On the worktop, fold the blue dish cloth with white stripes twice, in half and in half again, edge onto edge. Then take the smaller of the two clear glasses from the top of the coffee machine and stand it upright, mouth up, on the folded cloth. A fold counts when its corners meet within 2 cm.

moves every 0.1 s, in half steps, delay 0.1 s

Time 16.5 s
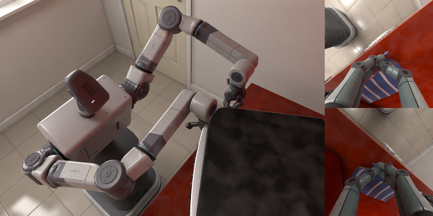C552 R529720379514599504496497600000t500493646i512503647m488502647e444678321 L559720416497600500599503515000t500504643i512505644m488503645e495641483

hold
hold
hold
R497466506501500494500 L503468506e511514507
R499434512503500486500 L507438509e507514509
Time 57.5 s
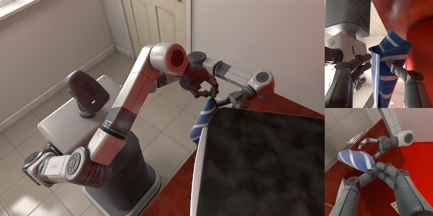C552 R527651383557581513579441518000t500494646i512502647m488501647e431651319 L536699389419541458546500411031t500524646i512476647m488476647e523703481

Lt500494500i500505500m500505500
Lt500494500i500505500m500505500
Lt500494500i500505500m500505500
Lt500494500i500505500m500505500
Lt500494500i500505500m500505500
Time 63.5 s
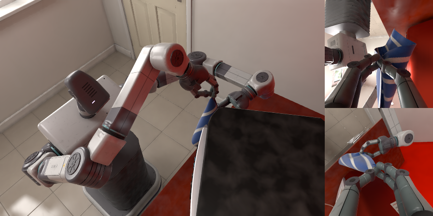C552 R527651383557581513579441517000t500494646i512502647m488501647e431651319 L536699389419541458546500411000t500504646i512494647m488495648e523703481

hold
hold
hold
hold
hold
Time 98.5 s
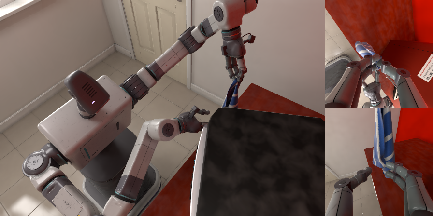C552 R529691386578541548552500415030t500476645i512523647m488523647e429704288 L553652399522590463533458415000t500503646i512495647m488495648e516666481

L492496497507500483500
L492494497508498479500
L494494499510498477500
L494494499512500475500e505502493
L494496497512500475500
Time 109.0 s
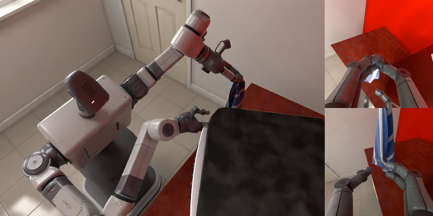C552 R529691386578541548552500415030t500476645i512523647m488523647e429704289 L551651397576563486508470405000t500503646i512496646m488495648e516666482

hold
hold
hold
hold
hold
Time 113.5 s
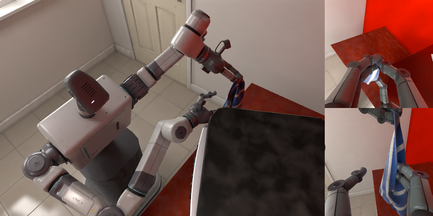C552 R540679399577507563563500423055t500463645i512535647m488535647e435718300 L551651397576563486508470405000t500503646i512496646m488495648e515666482

hold
Rt500501500i500498500m500498500 L498484498
Rt500507500i500493500m500493500 L500472498
Rt500512500i500489500m500489500 L502466496
Rt500507499i500494499m500494499 L502466496
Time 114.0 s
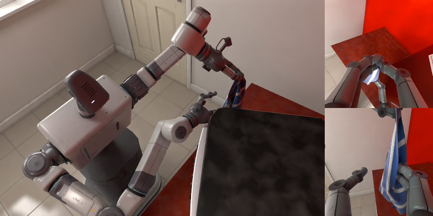C552 R540679399577507563563500423047t500467646i512532647m488531647e435718300 L552647397576563486508470405000t500503646i512496646m488495648e515664481

Rt500501500 L504466496
Rt500501500i500499500m500499500 L504468498
Rt500510497i500492498m500492498 L502468498
Rt500502500i500498500m500498500 L500468498
Rt500503500i500497500m500497500 L502468498
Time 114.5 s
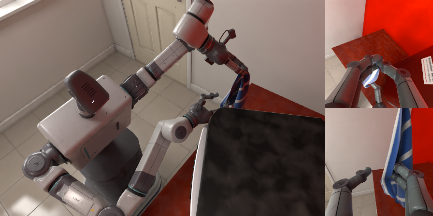C552 R540679399577507563563500423029t500477644i512523646m488523646e435718300 L553640396576564486508470405000t500503646i512496646m488495648e515660477

Rt500509498i500493499m500493499 L502466498
Rt500499501i500501501m500501501 L500468498
L500472498
Ri500504501 L500480498
Rm500502500
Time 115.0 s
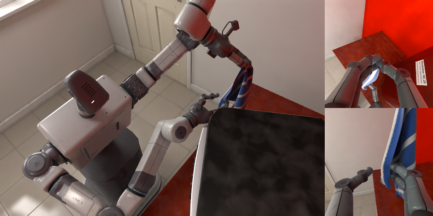C552 R540679399577507563563500423029t500477645i512523647m488523647e435718300 L555633395576564486508470405000t500503646i512496646m488495648e515657474

L496496500
hold
hold
hold
hold
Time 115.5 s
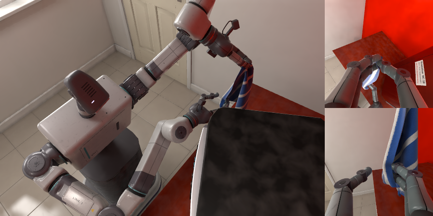C552 R540679399577507563563500423031t500476645i512524647m488524647e435718300 L555632395576563486508470405000t500503646i512496646m488495648e515656474

hold
hold
hold
hold
hold
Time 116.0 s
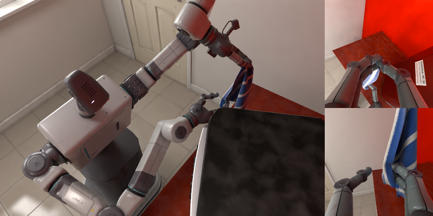C552 R540679399577507563563500423031t500476645i512524647m488524647e435718300 L555632395576563486508470405000t500503646i512496646m488495648e515656474

hold
hold
hold
hold
hold
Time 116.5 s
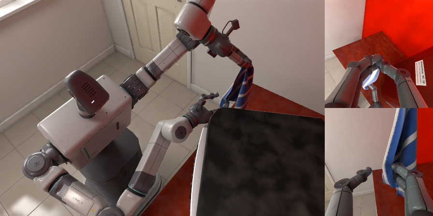C552 R540679399577507563563500423031t500476645i512524647m488524647e435718300 L555632395576563486508470405000t500503646i512496646m488495648e515656474

hold
R500498498t500502500i500498500m500498500
R501498494t500505500i500495500m500495500
R501498490t500505500i500495500
R499498490t500505500i500495500m500495500
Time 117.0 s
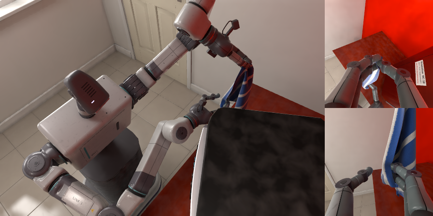C552 R541680398577507563563500423025t500479645i512521647m488521647e435718300 L555632395576563486508470405000t500503646i512496646m488495648e515656474

Rt500505500i500495500m500495500
R498496498t500505500i500495500m500495500
Rt500505500i500495500m500495500
Rt500505500i500495500m500495500
Rt500505500i500494500m500495500
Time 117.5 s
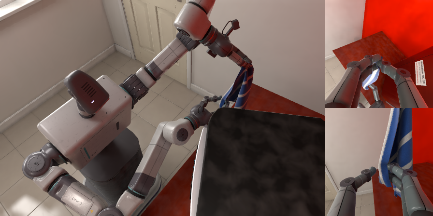C552 R541680397577507563563500423011t500486645i512514647m488514647e434718299 L555632395576563486508470405000t500503646i512496646m488495648e515656474

Rt500505500i500494500m500495500
Rt500505500i500494500m500495500
Rt500505500i500494500m500495500
Rt500505500i500494500m500495500
Rt500505500i500494500m500494500
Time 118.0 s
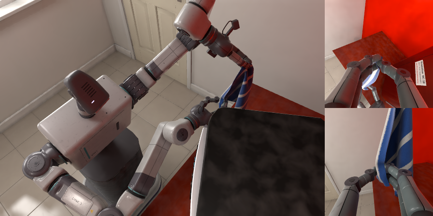C552 R541680397577507563563500423000t500493646i512506647m488507647e434718299 L555632395576563486508470405000t500503646i512496646m488495648e515656474

Rt500506499i500494499m500493499
Rt500506497i500494497m500495498
Rt500517491i500485493m500486493
Rt500526484i500478488m500479489
Rt500530481i500475486m500477487
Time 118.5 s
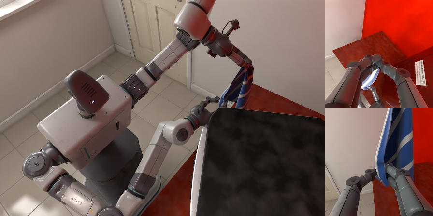C552 R541680397577507563563500423000t500493647i512504648m488505648e434718299 L555632395576563486508470405000t500503646i512496646m488495648e515656474

Rt500529482
hold
hold
Ri500477487
hold
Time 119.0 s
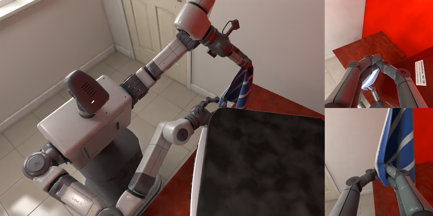C552 R541680397577507563563500423000t500494646i512503648m488505647e434718299 L555632395576563486508470405000t500503646i512496646m488495648e515656474

hold
hold
hold
hold
hold
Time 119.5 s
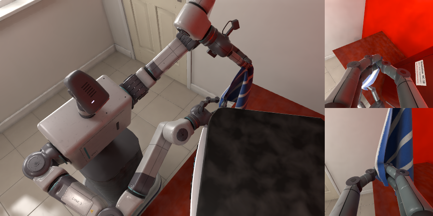C552 R541680397577507563563500423000t500494646i512503648m488505647e434718299 L555632395576563486508470405000t500503646i512496646m488495648e515656474

hold
hold
hold
hold
hold
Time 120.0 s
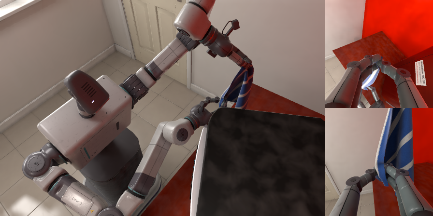C552 R541680397577507563563500423000t500494646i512503648m488505647e434718299 L555632395576563486508470405000t500503646i512496646m488495648e515656474

hold
hold
hold
hold
hold
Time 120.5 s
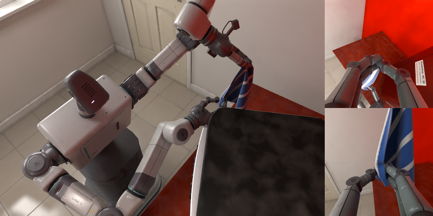C552 R541680397577507563563500423000t500494646i512503648m488505647e434718299 L555632395576563486508470405000t500503646i512496646m488495648e515656474

hold
hold
hold
hold
hold
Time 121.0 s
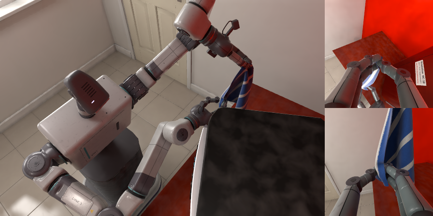C552 R541680397577507563563500423000t500494646i512503648m488505647e434718299 L555632395576563486508470405000t500503646i512496646m488495648e515656474

hold
hold
hold
hold
hold
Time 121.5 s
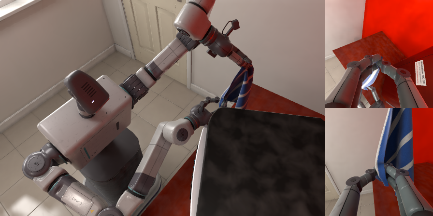C552 R541680397577507563563500423000t500494646i512503648m488505647e434718299 L555632395576563486508470405000t500503646i512496646m488495648e515656474

hold
hold
hold
hold
hold
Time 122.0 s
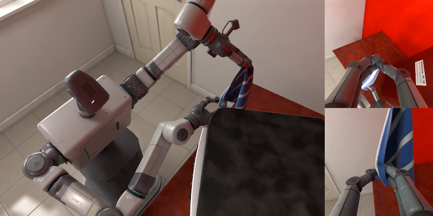C552 R541680397577507563563500423000t500494646i512503648m488505647e434718299 L555632395576563486508470405000t500503646i512496646m488495648e515656474

hold
hold
hold
hold
hold
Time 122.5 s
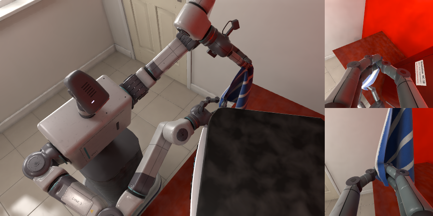C552 R541680397577507563563500423000t500494646i512503648m488505647e434718299 L555632395576563486508470405000t500503646i512496646m488495648e515656474

hold
hold
hold
hold
hold
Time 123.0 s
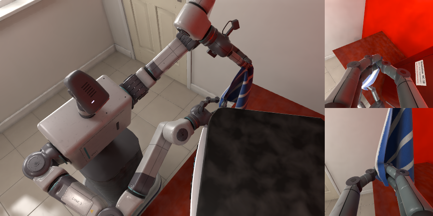C552 R541680397577507563563500423000t500494646i512503648m488505647e434718299 L555632395576563486508470405000t500503646i512496646m488495648e515656474

hold
hold
hold
hold
hold
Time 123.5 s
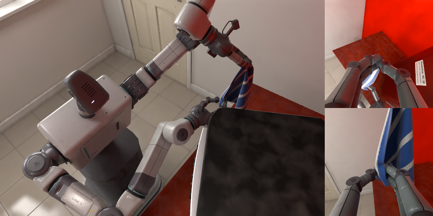C552 R541680397577507563563500423000t500494646i512503648m488505647e434718299 L555632395576563486508470405000t500503646i512496646m488495648e515656474

hold
hold
hold
hold
hold
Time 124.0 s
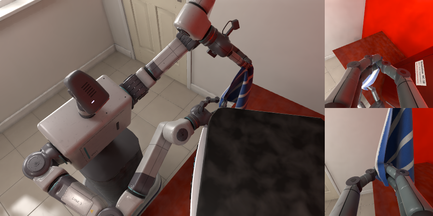C552 R541680397577507563563500423000t500494646i512503648m488505647e434718299 L555632395576563486508470405000t500503646i512496646m488495648e515656474

hold
hold
hold
hold
hold
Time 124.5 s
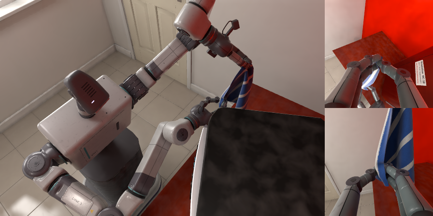C552 R541680397577507563563500423000t500494646i512503648m488505647e434718299 L555632395576563486508470405000t500503646i512496646m488495648e515656474

hold
hold
hold
hold
hold
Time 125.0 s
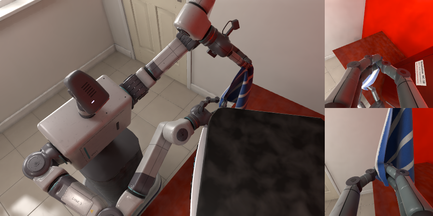C552 R541680397577507563563500423000t500494646i512503648m488505647e434718299 L555632395576563486508470405000t500503646i512496646m488495648e515656474

hold
hold
hold
hold
hold
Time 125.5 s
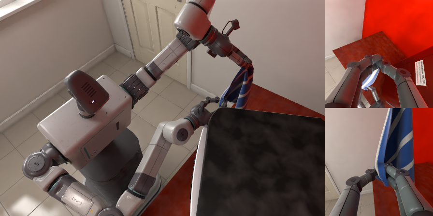C552 R541680397577507563563500423000t500494646i512503648m488505647e434718299 L555632395576563486508470405000t500503646i512496646m488495648e515656474

hold
hold
hold
hold
hold
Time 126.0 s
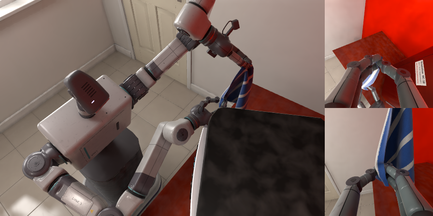C552 R541680397577507563563500423000t500494646i512503648m488505647e434718299 L555632395576563486508470405000t500503646i512496646m488495648e515656474

hold
hold
hold
hold
hold
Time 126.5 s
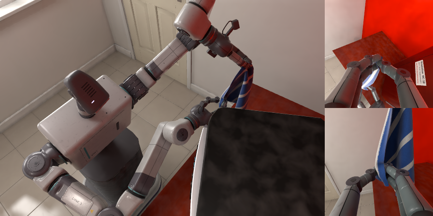C552 R541680397577507563563500423000t500494646i512503648m488505647e434718299 L555632395576563486508470405000t500503646i512496646m488495648e515656474

hold
hold
hold
hold
hold
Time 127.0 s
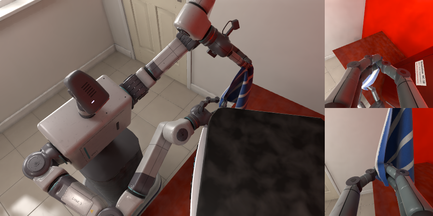C552 R541680397577507563563500423000t500494646i512503648m488505647e434718299 L555632395576563486508470405000t500503646i512496646m488495648e515656474

hold
hold
R496498498496500500500 L499498506500498502500
R496496496492500503500e499472488 L503498512498496504500
R494494497490500505500e499460484 L506500518495496507500
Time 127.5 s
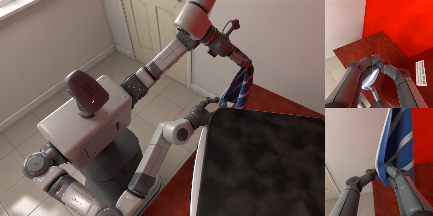C552 R541680396577508563563499423000t500494646i512503648m488505647e434717299 L555632396576564487509470405000t500503646i512496646m488495648e515656474

R493494495488500505500 L508504521493494509500
R493494493485500507500 L510510525493492511500
R493494493481500510500 L513514529491492513500
R491490493477500510500 L517520537487490515500
R491490493471502513500 L522526542486486519500
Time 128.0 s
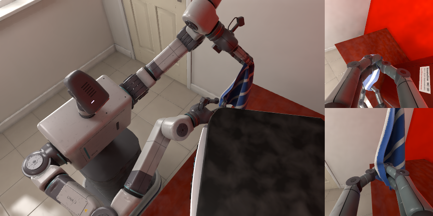C552 R540679395576522561564493423000t500494646i512503648m488505647e434705295 L559636403570570487518465408000t500503646i512496646m488495648e515659477

R491488491467502515500e498410502 L520532546484484522500
R489488489465500515500e497408508 L517540549482484524500
R489488487463500517500 L517546549480482526500
R489490487461502518500 L516548545482482526500
R489490487463502517500 L514554541482482526500
